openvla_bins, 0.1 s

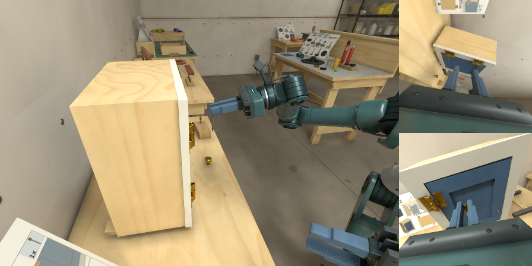R 41 -66 549, -97 20 14, 1 -53 85, 11. L 194 175 335, -86 -18 48, -11 -85 -52, 30. Base. Camera 570, 0 -85 -53

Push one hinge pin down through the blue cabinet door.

126 123 109 128 123 125 1 128 128 128 128 128 128 70 128 128 128
